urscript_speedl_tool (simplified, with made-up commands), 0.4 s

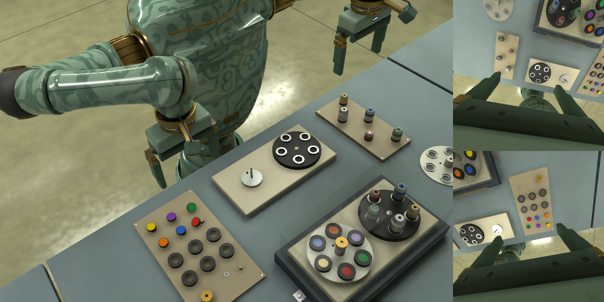R -126 619 526, 0 100 0, -81 0 -59, 110. L 245 579 780, 0 100 0, -81 0 -59, 110. Camera 1764, -6 74 67, 100 8 0

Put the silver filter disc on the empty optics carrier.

right: speedl(in_tool([0.000, 0.000, 0.000, 0.00, 0.00, 0.00]), a=5)
right: rq_move(0)
left: speedl(in_tool([0.063, -0.060, 0.062, 0.00, -0.01, -0.17]), a=5)
left: rq_move(39)
